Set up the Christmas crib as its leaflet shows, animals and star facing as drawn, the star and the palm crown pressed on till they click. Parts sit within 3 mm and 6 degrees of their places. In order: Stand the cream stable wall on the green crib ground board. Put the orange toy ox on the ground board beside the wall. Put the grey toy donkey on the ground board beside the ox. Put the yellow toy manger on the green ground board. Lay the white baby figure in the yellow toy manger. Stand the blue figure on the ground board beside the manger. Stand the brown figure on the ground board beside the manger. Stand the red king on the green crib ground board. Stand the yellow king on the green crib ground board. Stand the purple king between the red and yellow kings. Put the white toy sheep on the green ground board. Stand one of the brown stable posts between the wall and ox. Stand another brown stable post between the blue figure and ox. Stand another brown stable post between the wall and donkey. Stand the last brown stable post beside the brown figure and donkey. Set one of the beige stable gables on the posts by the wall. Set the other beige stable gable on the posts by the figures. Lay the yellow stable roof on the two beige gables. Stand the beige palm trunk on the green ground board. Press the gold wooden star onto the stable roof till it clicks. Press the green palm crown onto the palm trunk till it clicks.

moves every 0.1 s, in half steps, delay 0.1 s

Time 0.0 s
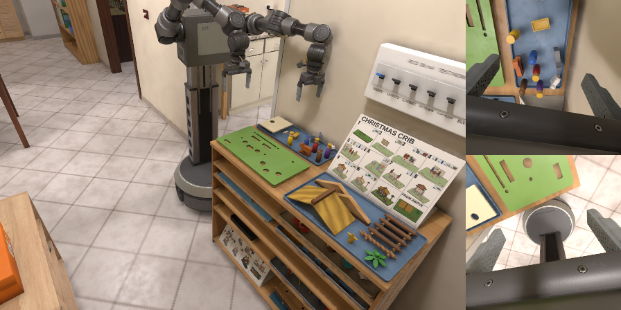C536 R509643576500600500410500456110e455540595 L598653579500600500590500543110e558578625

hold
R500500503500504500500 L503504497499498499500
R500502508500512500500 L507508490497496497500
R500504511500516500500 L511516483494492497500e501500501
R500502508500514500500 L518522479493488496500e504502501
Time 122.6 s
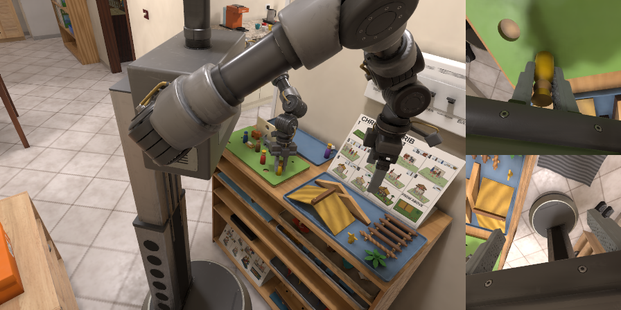C536 R591615389500600500466500406110e543513357 L559704500499598482599503512023e548609568

hold
hold
L499500499500500500514
L499500499500500500510
hold
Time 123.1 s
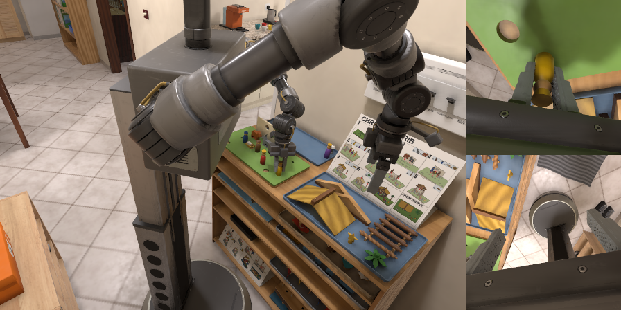C536 R591615389500600500466500406110e543513357 L559704500501598481599501512023e547609568

L500500500
hold
hold
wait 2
L500484500501500499511
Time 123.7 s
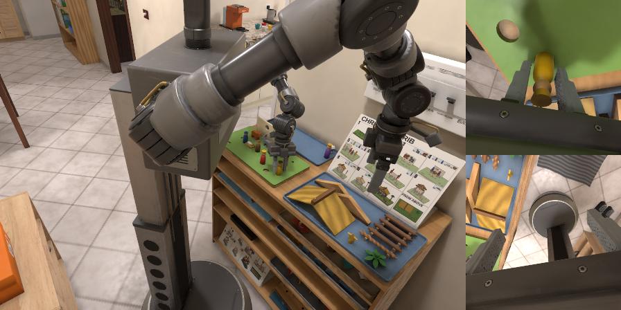C536 R591615389500600500466500406110e543513357 L559704500501598481599501512033e547609568

L500464500
L501432499500500500500
L503406500
L514388508
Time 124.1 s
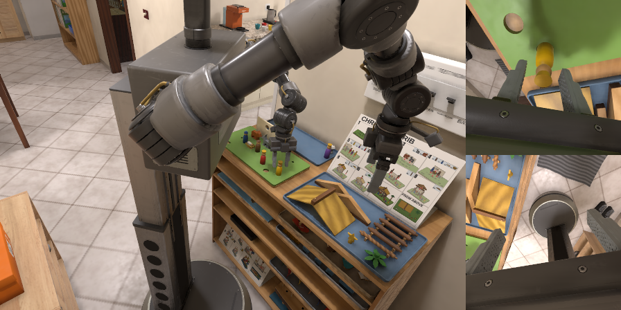C536 R591615389500600500466500406110e543513357 L559695500502598482599501512044e547606569

L530390518
L563418533
L590458549
L607492560
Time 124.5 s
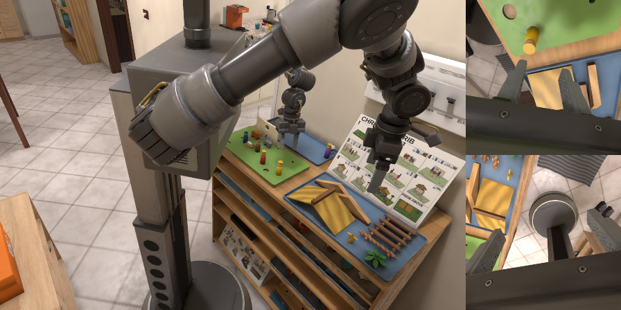C536 R590615389500600500466500406110e543513357 L568676505502598482599500512044e548594573

L608514561
L610524565501500499500
L608528567e518504487
L608530567e531508477
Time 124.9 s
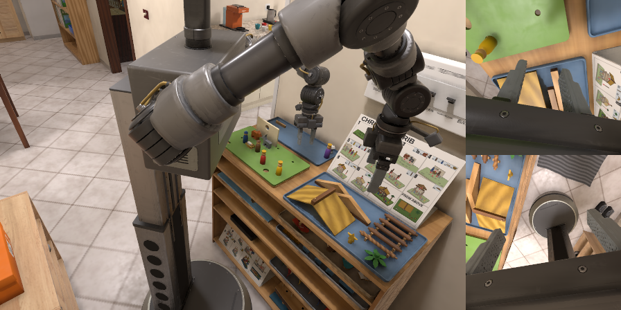C536 R591615389500600500466500406110e543512357 L589679519501598482599501512044e549592573

L611530564
L614532561
L609532557
L594528550
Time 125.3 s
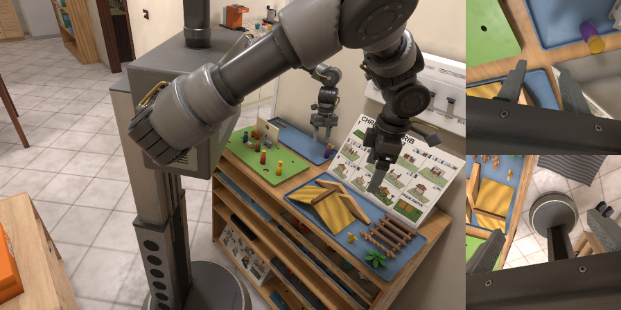C536 R590615389500600500466500406110e543512357 L611685532501598481599501512044e556594567

L571522539503498497500
L548514528
L528508517
hold
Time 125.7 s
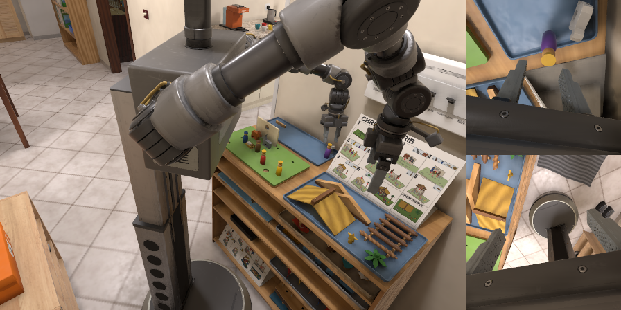C536 R591615389500600500466500406110e543512357 L624689540502598482599500513044e566598558

L504502501
hold
hold
hold
L499512499
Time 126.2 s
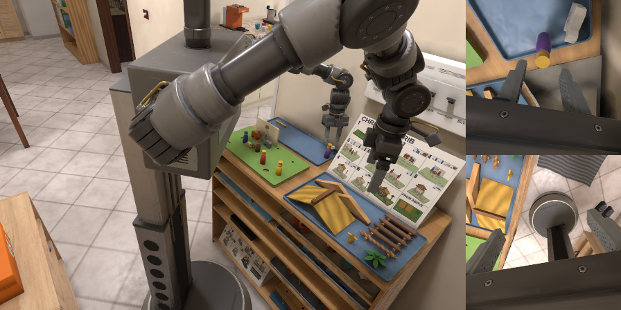C536 R591615389500600500466500406110e543512357 L625689540503598483599500513044e567598556

L499528499
L496552499
L496568499
L497568497
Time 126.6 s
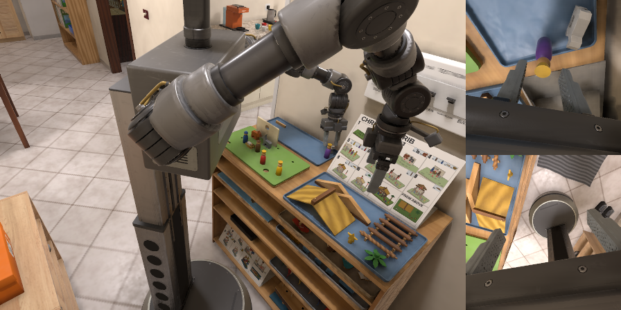C536 R590615389500600500466500406110e543512357 L624696540502598483599500513044e568601555

L500558497
L501540499
L499526499
L499512499
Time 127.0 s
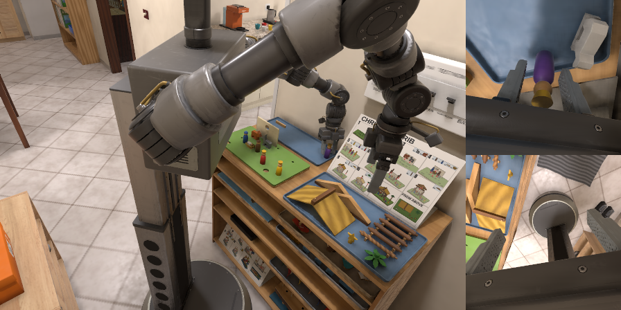C536 R591615389500600500466500406110e543512357 L625707540502598482599500513044e570608549

L499504499
hold
L503498500500500500460
L500498500500500500460
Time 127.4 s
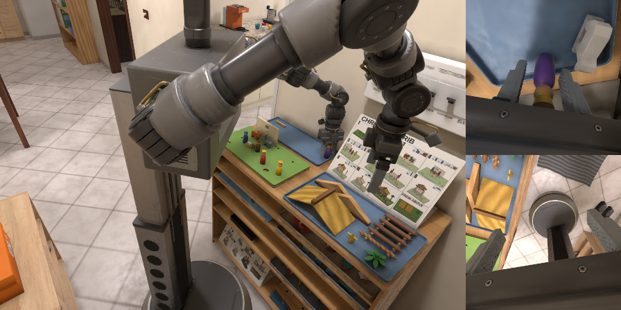C536 R591615389500600500466500406110e543512357 L624708540502598483599500513044e570609548

L500500500500500500460
L500500500500500500462
hold
hold
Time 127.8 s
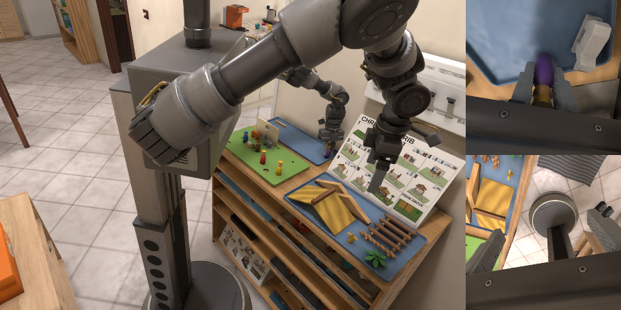C536 R590615389500600500466500406110e543512357 L625708540502598483599500513023e570609548

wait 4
L499484499
L491470497500502500500
L465458488501510499500
L430458474500520497500
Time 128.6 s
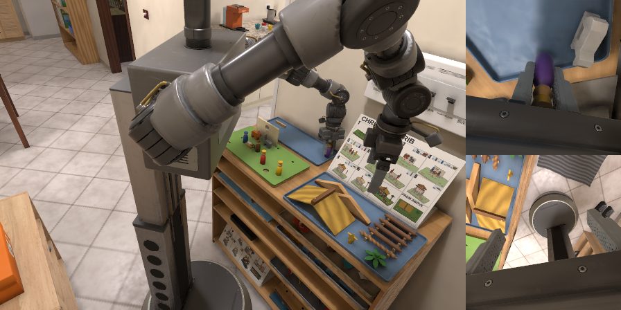C536 R591615389500600500466500406110e543512357 L624705540502598483599500512023e569607550

L401458464499528496500
L385464457496532496500
L377470452496534496500e436462566
L374474449496536496500e445462553
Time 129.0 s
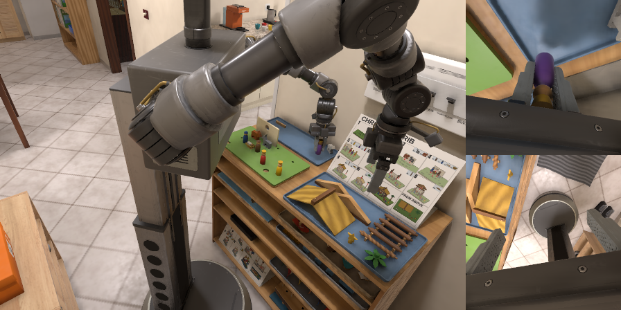C536 R590615389500600500466500406110e543512357 L607697533503598483600497495023e556601566

L372476447497536494500
L372476447497536494500
L369478447496536496500
L374480452497534497500
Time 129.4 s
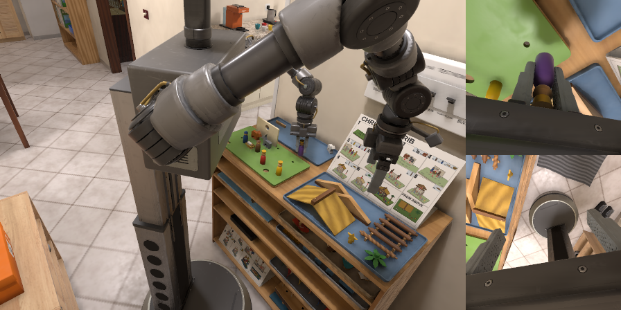C536 R591615389500600500466500406110e543512357 L582692522503598481595492471023e545594575

L374480454499534496500
L379478454497534494500
L392498459497530494500
L408524463499526496500
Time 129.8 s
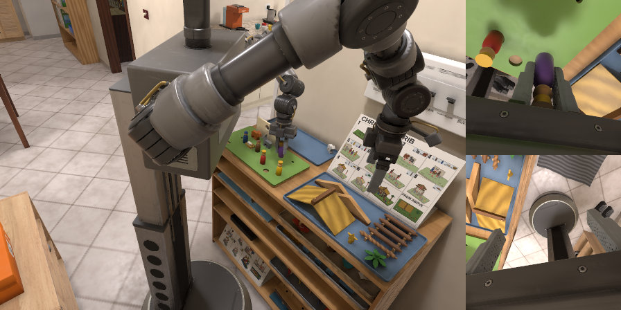C536 R590615389500600500466500406110e543512357 L557688512502598479585488449023e539591578

L439552477499516499500
L474562492
L494556500
L500538500
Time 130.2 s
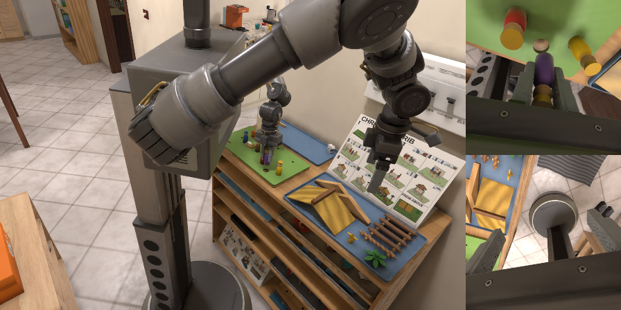C536 R590615389500600500466500406110e543512357 L545696506501598478578486440023e538598577

L500520500
hold
hold
L499498501500502500500
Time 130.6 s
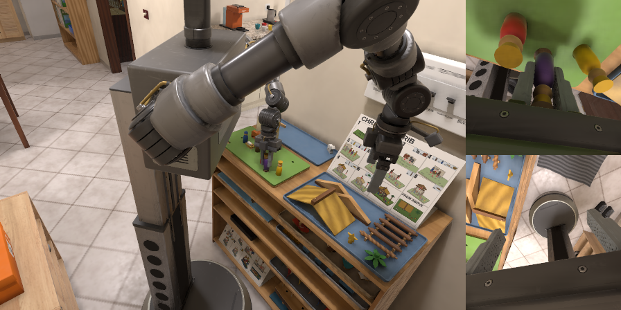C536 R591615389500600500466500406110e543512357 L545701506501598478579486440023e538601576

hold
L500500500
L501502499
L501504499
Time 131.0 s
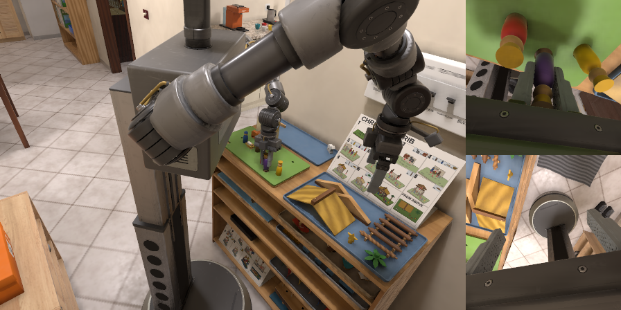C536 R591615389500600500466500406110e543512357 L544701506501598478578486439023e538601576

L500508497
L499510499
L497510500
L499508501
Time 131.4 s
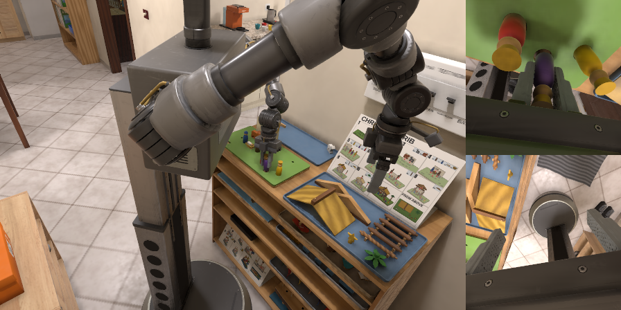C536 R591615389500600500466500406110e543512357 L545703506501598478578486439023e538602576

L499504501
L497500503
L497500503
L497502500503500503500
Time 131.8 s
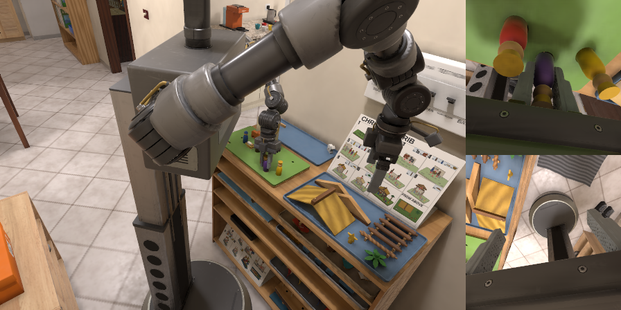C536 R591615389500600500466500406110e543512357 L544704506501598478578486439023e537602576

L500506497506500506500
L500508497507500510500
L501510499509500511500
L501512499511500514500e537520471
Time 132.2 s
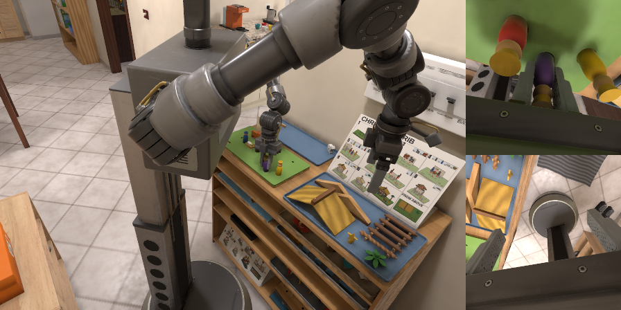C536 R591615389500600500466500406110e543512357 L544705506497598481578490439023e540604574

L503510500510500513500
hold
L500502500
L500500500501500499500
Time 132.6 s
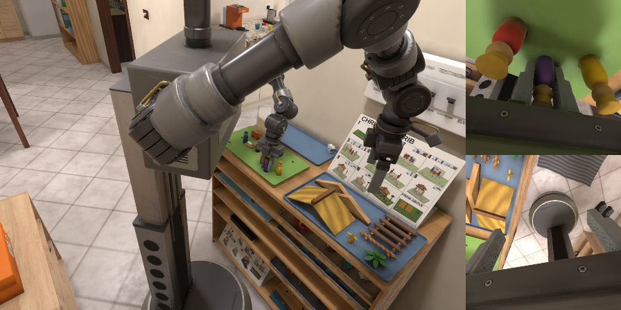C536 R591615389500600500466500406110e543512357 L545706506489598486579500438023e545607570

hold
hold
L500500500500500500514
L500500500500500500510
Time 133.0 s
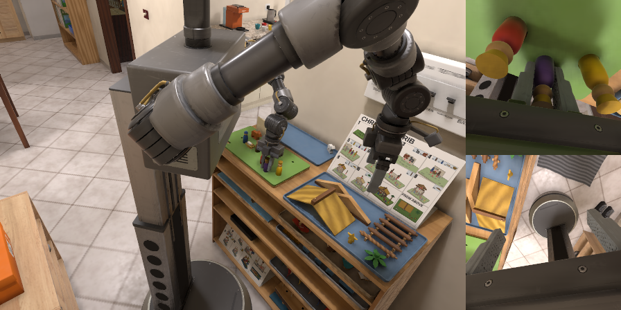C536 R590615389500600500466500406110e543512357 L545706506490599487579500438023e545608570

hold
hold
hold
hold
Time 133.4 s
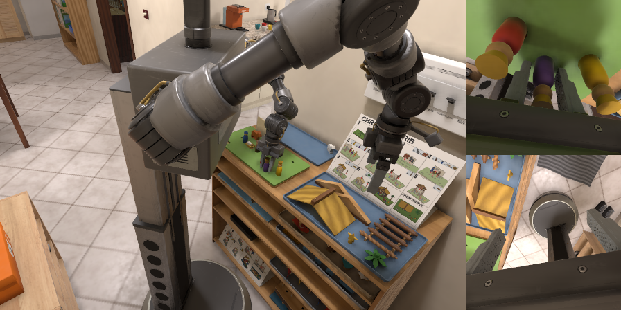C536 R590615389500600500466500406110e543512357 L545706506490599487579500438033e545608570

L499484499
L499462499
L499422501
L500390503500498500500
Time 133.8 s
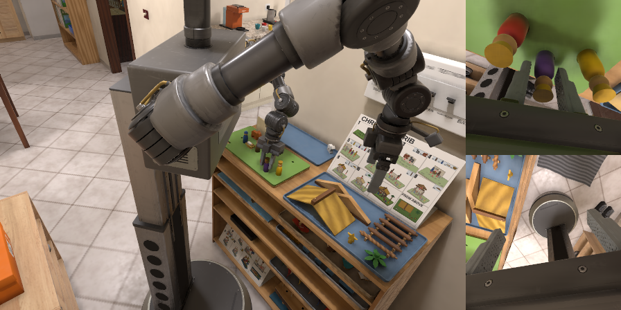C536 R591615389500600500466500406110e543512357 L545701506490599486579500438033e545606570

L513376507501496499500
L533388515503492500500
L570422532504482499500
L602462547506474497500
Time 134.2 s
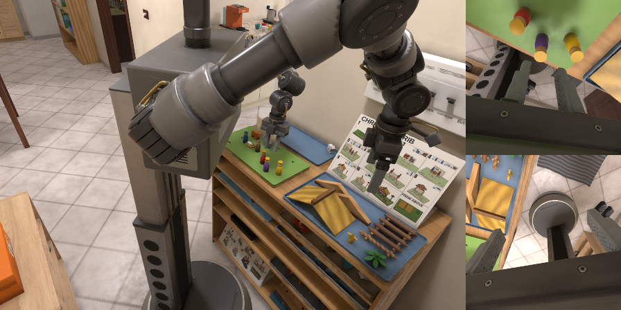C536 R590615389500600500466500406110e543512357 L549678508491599487581499442033e546594574

L622498558507468496500
L631514564508468494500
L629522562507468493500
L625524558506468491500
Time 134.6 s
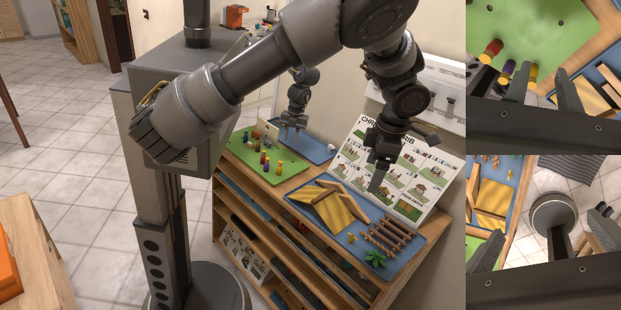C536 R591615389500600500466500406110e543512357 L573678521497599491592499460033e545589576

L625524555506468491500
L625526555507468490500
L625526558507468490500e542514468
L624524560506468491500e542516466
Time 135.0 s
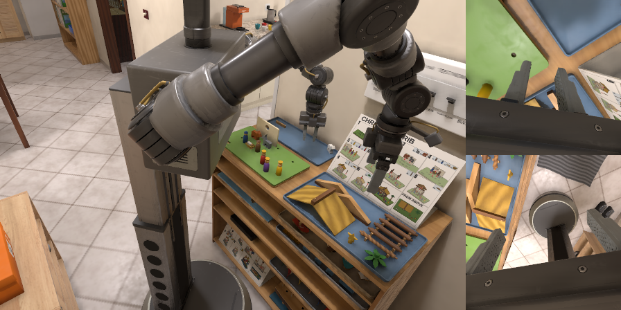C536 R590615389500600500466500406110e543512357 L597683533503600494598496482033e550591572

L624524557506468491500e548520457
L616524553506470491500
L604520546506474491500
L580516539504478493500
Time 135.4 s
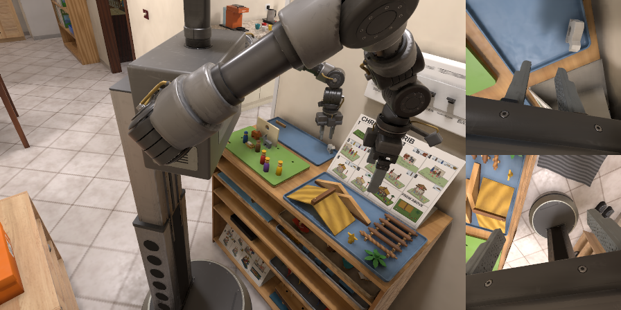C536 R591615389500600500466500406110e543512357 L621688545509600498600491503033e560595564

L553510526504486493500
L531508517504492496500
L516504507503496497500
hold
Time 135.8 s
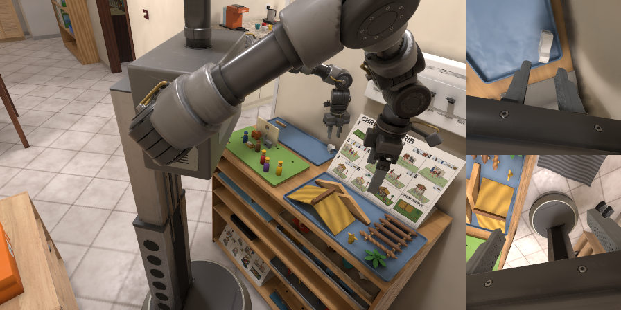C536 R591615389500600500466500406110e543512357 L631690550512599501599488512033e567598557

hold
hold
L500510503
L501524504
L501546504
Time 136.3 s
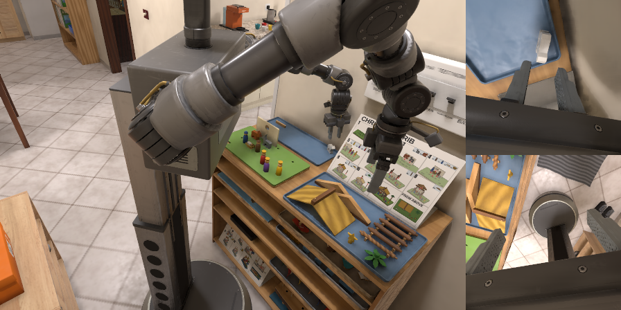C536 R591615389500600500466500406110e543512357 L631690551512599502598488512033e567598556

L503562503
L501562501
L504546501
L504532501
